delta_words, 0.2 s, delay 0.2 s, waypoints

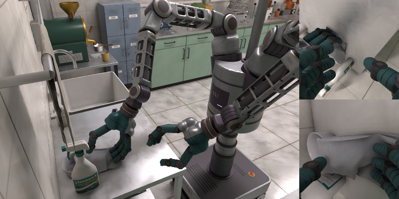R -233 768 774, -53 81 -24, 73 59 35, 110, tips 0 -70 232, 37 68 235, 0 68 235, -37 68 234. L 46 697 703, -76 63 14, 40 63 -67, 69, tips 0 50 232, 37 -47 234, 0 -47 234, -37 -48 234. Camera 1695, 0 52 86, 100 0 0

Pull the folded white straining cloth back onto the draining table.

R right 21 down 2 away 13 tipleft 1 open 3t500500500i500500501m500502500r500503500 L right 1 near 1 tipaway 0t500500500i500500500m500500500r500500500
